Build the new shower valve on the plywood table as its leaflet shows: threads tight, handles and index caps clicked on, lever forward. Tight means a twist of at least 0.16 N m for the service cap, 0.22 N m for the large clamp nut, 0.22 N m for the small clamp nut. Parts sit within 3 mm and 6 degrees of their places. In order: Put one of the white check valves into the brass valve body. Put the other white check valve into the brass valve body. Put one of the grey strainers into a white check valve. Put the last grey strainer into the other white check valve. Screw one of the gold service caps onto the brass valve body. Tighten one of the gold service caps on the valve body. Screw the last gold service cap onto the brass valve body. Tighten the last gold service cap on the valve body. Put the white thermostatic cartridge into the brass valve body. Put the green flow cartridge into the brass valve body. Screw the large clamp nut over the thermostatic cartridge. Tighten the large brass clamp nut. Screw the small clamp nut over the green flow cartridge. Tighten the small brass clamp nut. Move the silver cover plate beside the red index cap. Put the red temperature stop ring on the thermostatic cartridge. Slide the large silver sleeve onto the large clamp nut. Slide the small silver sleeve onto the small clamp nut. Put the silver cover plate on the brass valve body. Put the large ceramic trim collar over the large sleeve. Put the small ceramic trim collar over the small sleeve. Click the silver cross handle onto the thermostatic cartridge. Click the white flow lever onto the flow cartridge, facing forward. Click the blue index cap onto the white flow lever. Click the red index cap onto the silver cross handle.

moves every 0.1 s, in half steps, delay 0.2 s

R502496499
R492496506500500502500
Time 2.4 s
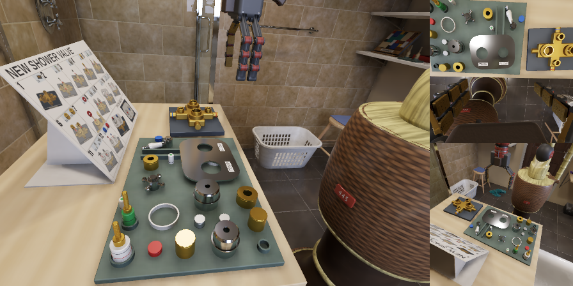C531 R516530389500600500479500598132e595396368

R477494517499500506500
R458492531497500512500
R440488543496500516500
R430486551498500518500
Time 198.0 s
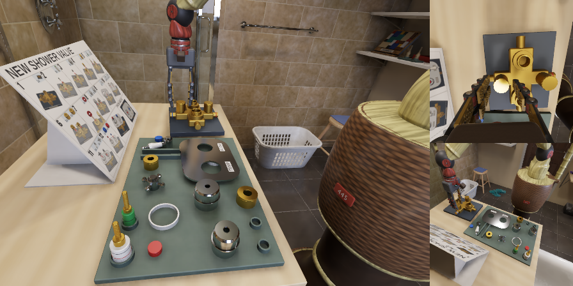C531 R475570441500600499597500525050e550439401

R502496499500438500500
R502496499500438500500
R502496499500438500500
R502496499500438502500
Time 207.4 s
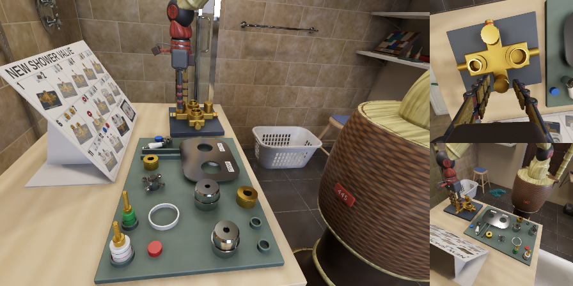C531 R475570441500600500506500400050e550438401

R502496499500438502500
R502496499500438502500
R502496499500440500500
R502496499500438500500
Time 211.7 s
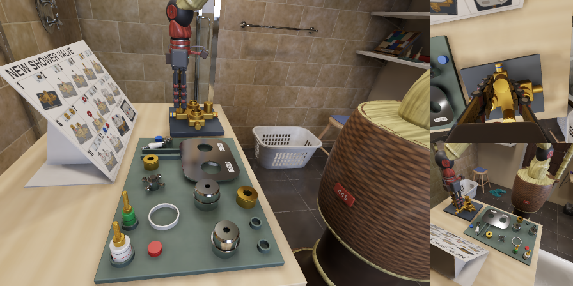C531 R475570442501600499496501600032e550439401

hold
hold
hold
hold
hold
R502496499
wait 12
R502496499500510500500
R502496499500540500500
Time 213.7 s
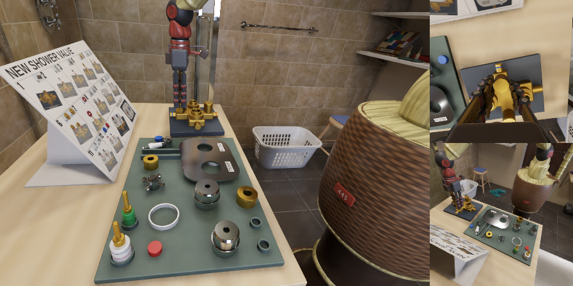C531 R475570442501600499496501600032e550439402

R504496499500568500500
R504496499500578500500
R504496499500580500500
R502496499500580500500
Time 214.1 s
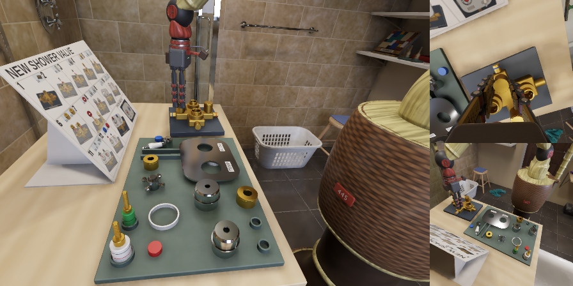C531 R475570442500600499531501595032e550439402

R502496499500580500500
R502496499500580500500
R502496499500580498500
R502496499500578498500
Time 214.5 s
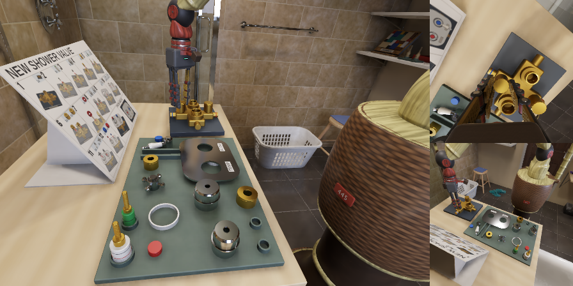C531 R475570442500600499579501561032e550439402

R502496499500578498500
R502496499500580498500
R502496499500580498500
R502496499500580498500
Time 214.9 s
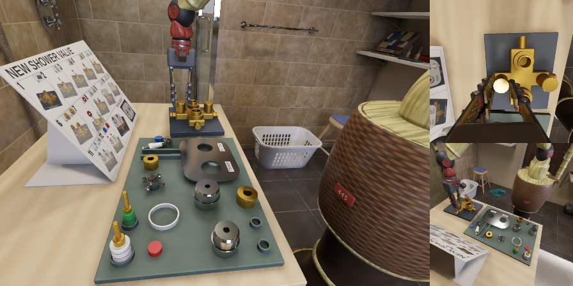C531 R475570441499600499600501506032e550438402

R502496499500580498500
R502496499500580498500
R502496499500580498500
R502496499500580498500
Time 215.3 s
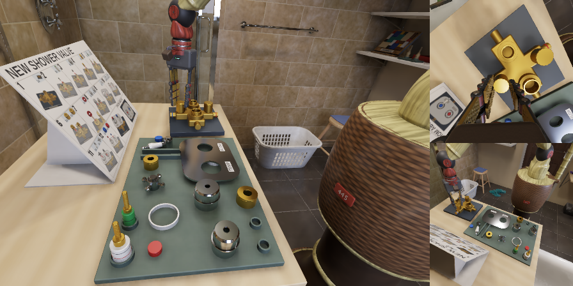C531 R475570441499600499589501455032e550438401

R502496499500580498500
R502496499500580500500
R502496499500580500500
R502496499500570500500
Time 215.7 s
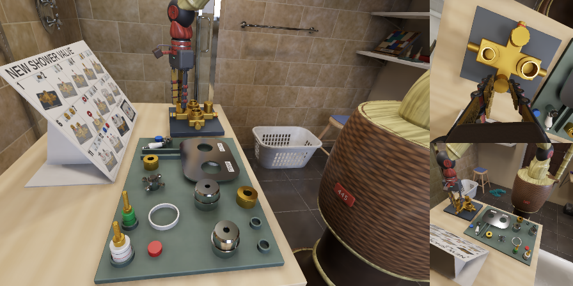C531 R475570441500600501542501409032e550438401

R502496499500540500500
hold
hold
R502496499500500500518
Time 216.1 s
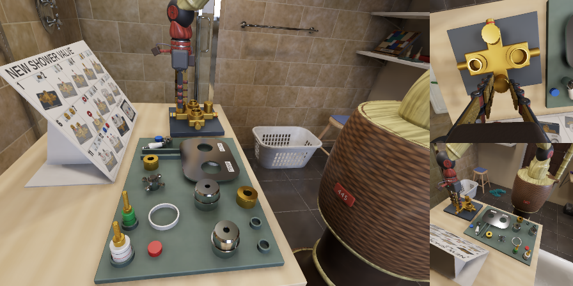C531 R475570441500600501504501400032e550438401

hold
hold
hold
hold
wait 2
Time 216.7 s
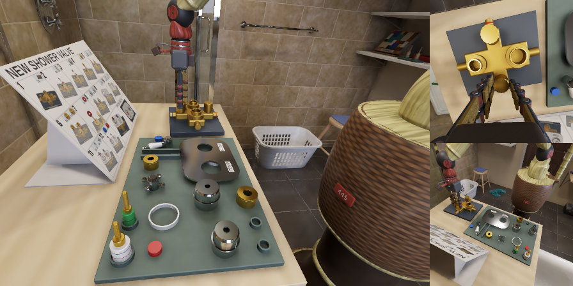C531 R475570441500600501503501400042e550438401

hold
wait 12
R502496499500492500500
R502496499500470500500
R502496499500448500500
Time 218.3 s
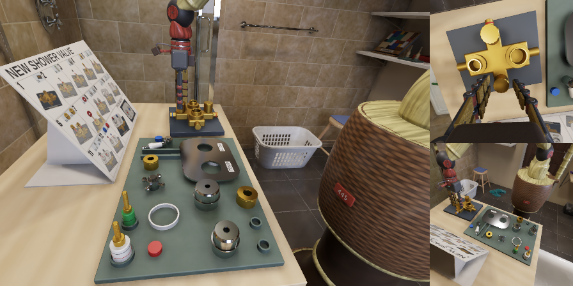C531 R475570441500600501504501400050e550438401

R502496499500438502500
R502496499500438502500
R502496499500438500500
R502496499500438500500
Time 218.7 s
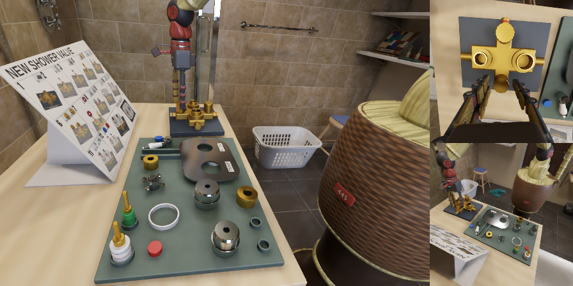C531 R475570441499600500541501409050e550438401

R502496499500440500500
R504496501500440500500
R502496500500438502500
R502496499500438502500
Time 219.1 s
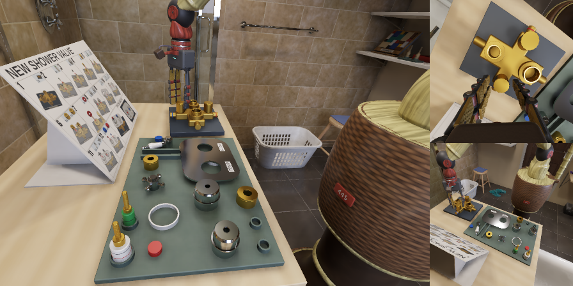C531 R475570441499600500577500436050e550438401

R502496499500438500500
R502496499500438500500
R502496499500438500500
R502494499500440500500
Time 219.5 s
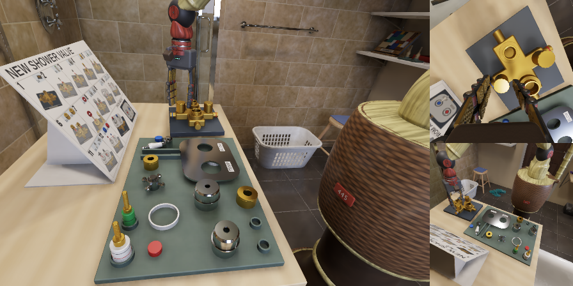C531 R475570441499600499596501472050e550438401

R502494499500440500500
R502496499500438502500
R504496499500438502500
R504496499500438500500
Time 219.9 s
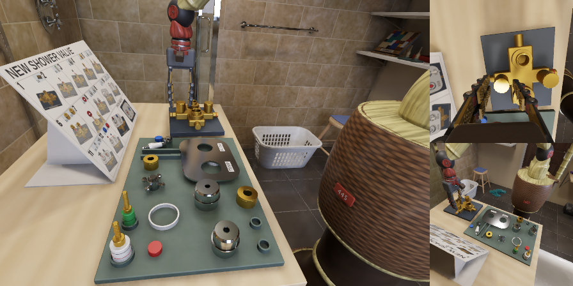C531 R475570441500600499597501524050e550439402

R503496497500438500500
R501496496500438500500
R500496498500440500500
R502496499500440500500
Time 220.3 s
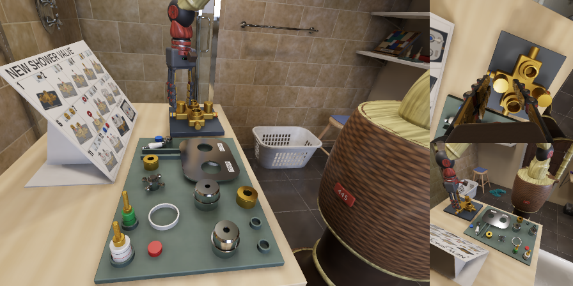C531 R475570441500600498576501565050e550439402

R502496499500438502500
R502496499500438502500
R504496499500438500500
R502496499500438500500
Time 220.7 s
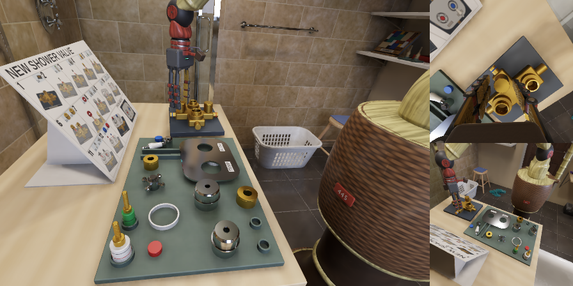C531 R475570441500600498539502592050e550439402

R502496500500446500500
R502496499502470500500
hold
hold
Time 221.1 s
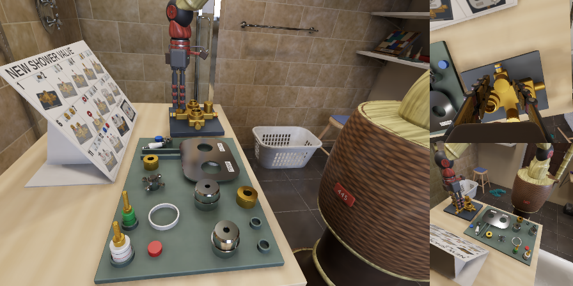C531 R475570442501600498498502600050e550439402

hold
R502496500
hold
hold
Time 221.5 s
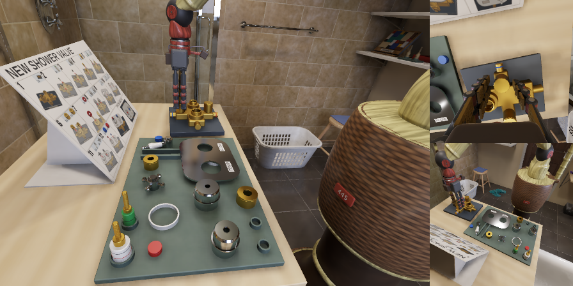C531 R475570441501600499497501600050e550439401

hold
R502496499500500500460
R502496499500500500460
R502496499500500502460
hold
R504496499500500500460
R502496499500500500463
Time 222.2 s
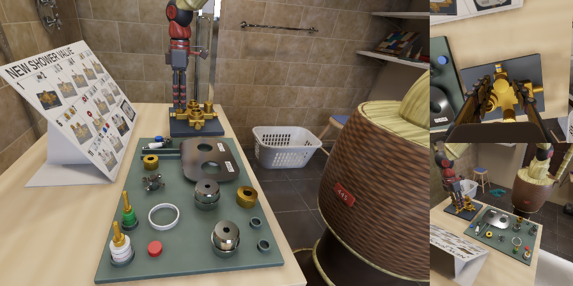C531 R475570442501600498497502600041e550439402

hold
hold
hold
hold
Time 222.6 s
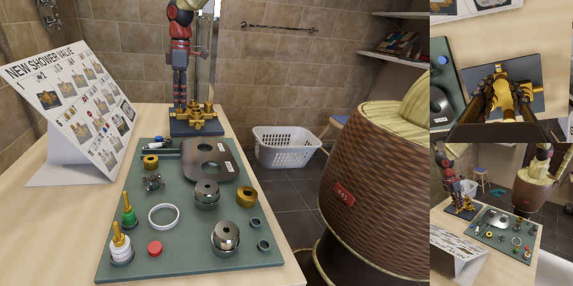C531 R475570442501600498497502600032e550439402

hold
hold
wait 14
R502496499500510500500
R502496499500540500500
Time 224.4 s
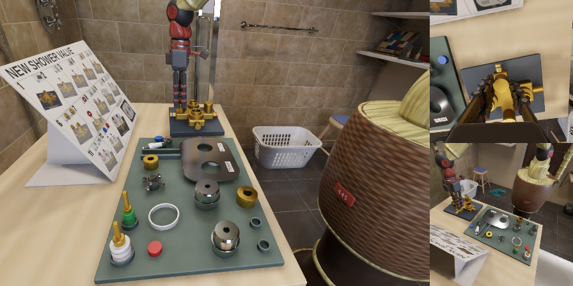C531 R475570442501600498497502600032e550439402

R502496499500566500500
R503496497500578500500
R503496497500580500500
R502496499500580500500
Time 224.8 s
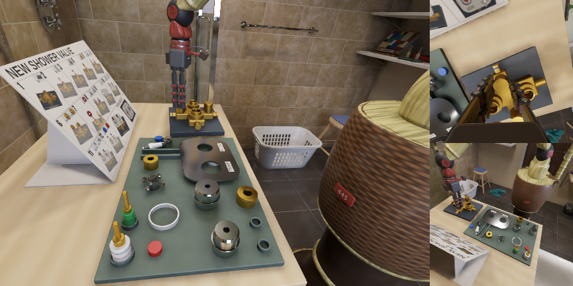C531 R475570442500600498524502597032e550439402

R504496499500580500500
R504496499500580500500
R502496499500580498500
R502496499500580498500
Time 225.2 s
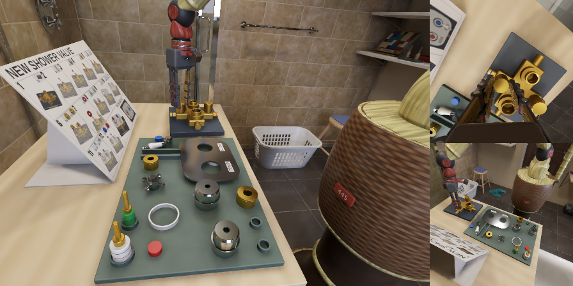C531 R475570441499600498579502561032e550439402

R502496499500578500500
R502496499500578500500
R502496499500580498500
R502496499500580498500
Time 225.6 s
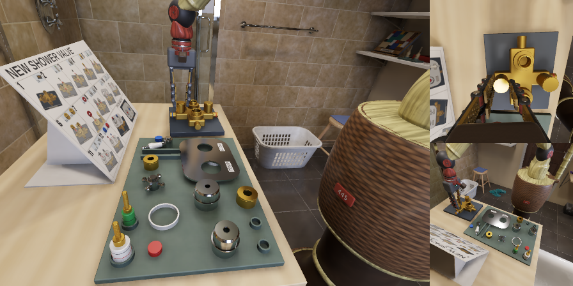C531 R475570441499600499600501506032e550438401

R502496499500580500500
R502496499500580500500
R502496499500580498500
R502496499500580498500
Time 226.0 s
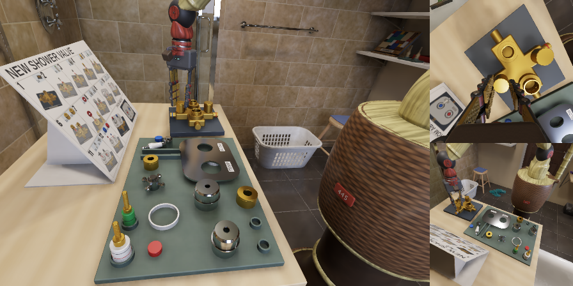C531 R475570441498600500589501455032e551438401

R502496499500580500500
R502496499500580500500
R502496499500580500500
R502496499500570500500
